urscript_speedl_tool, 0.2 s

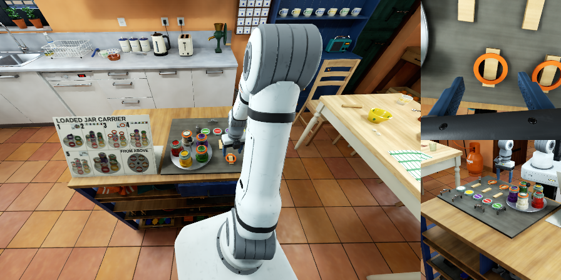R 111 612 483, 0 100 0, 97 0 24, 72. Camera 686, 0 73 68, 100 0 0

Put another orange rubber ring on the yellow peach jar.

speedl(in_tool([0.000, 0.001, 0.014, 0.00, 0.00, 0.00]), a=5)
rq_move(87)
